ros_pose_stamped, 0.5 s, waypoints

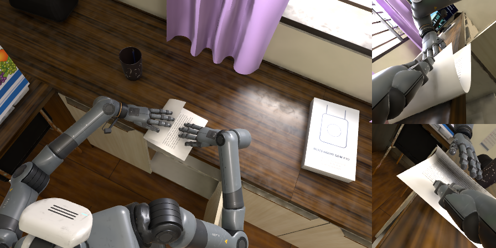R 340 -471 738, 11 4 -99, 70 70 11, 29, tips 58 103 74, 33 142 96, 6 155 99, -22 144 97. L 479 -293 760, -9 -40 -91, 37 84 -40, 28, tips 58 -103 74, 33 -143 96, 6 -153 101, -22 -144 97. Camera -48 -201 1883, 39 -19 -90, -33 -94 5
right_pose: {position: {x: 0.3396, y: -0.4715, z: 0.7377}, orientation: {x: 0.383, y: 0.922, z: 0.041, w: 0.041}}
right_gripper: {position: 0.0289}
right_thumb: {thumb_x: 0.0581, thumb_y: 0.1031, thumb_z: 0.0739}
right_index: {index_x: 0.0333, index_y: 0.1422, index_z: 0.0963}
right_middle: {middle_x: 0.0056, middle_y: 0.1547, middle_z: 0.0994}
right_ring: {ring_x: -0.0219, ring_y: 0.1443, ring_z: 0.0969}
left_pose: {position: {x: 0.4788, y: -0.2925, z: 0.7604}, orientation: {x: -0.193, y: -0.959, z: 0.210, w: 0.003}}
left_gripper: {position: 0.0284}
left_thumb: {thumb_x: 0.0581, thumb_y: -0.1031, thumb_z: 0.0742}
left_index: {index_x: 0.0334, index_y: -0.1431, index_z: 0.0962}
left_middle: {middle_x: 0.0056, middle_y: -0.1531, middle_z: 0.1015}
left_ring: {ring_x: -0.0219, ring_y: -0.1443, ring_z: 0.0971}

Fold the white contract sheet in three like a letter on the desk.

right_pose: {position: {x: 0.3393, y: -0.4719, z: 0.7345}, orientation: {x: 0.383, y: 0.923, z: 0.030, w: 0.034}}
right_gripper: {position: 0.0137}
right_thumb: {thumb_x: 0.0577, thumb_y: 0.1028, thumb_z: 0.0740}
right_index: {index_x: 0.0332, index_y: 0.1429, index_z: 0.0966}
right_middle: {middle_x: 0.0056, middle_y: 0.1453, middle_z: 0.1094}
right_ring: {ring_x: -0.0218, ring_y: 0.1441, ring_z: 0.0966}
left_pose: {position: {x: 0.4882, y: -0.2873, z: 0.7526}, orientation: {x: -0.194, y: -0.962, z: 0.194, w: 0.002}}
left_gripper: {position: 0.0279}
left_thumb: {thumb_x: 0.0582, thumb_y: -0.1030, thumb_z: 0.0735}
left_index: {index_x: 0.0335, index_y: -0.1430, index_z: 0.0962}
left_middle: {middle_x: 0.0056, middle_y: -0.1530, middle_z: 0.1016}
left_ring: {ring_x: -0.0219, ring_y: -0.1444, ring_z: 0.0963}
